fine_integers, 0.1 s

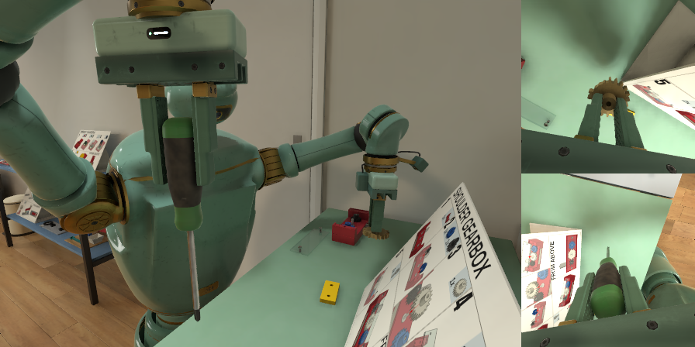R 547 -224 347, 0 0 -100, -76 -65 0, 29. L 492 238 147, -1 -1 -100, 63 -77 0, 17. Base. Camera 783 -334 399, -74 63 -22, 65 76 -2
54684,-22362,34735,28473,-13219,-26,2908,49162,23790,14724,29570,10553,-182,1680,0,0,0

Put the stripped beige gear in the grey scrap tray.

54687,-22376,34751,28469,-13216,-30,2011,51940,28834,13989,29627,10580,-110,1,1,0,1
